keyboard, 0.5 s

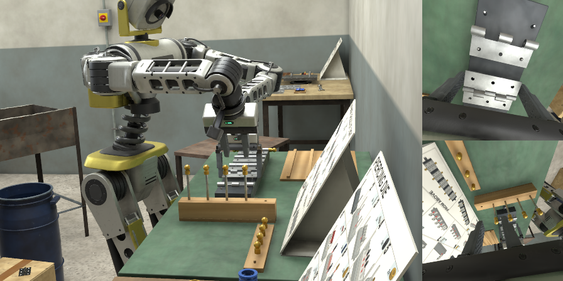R 41 306 1256, 10 85 52, -98 0 19, 33. L 59 460 1614, 0 100 0, -98 0 19, 100. Base. Camera 511, -1 22 98, 100 5 0

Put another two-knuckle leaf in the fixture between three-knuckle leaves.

L> f8 x9
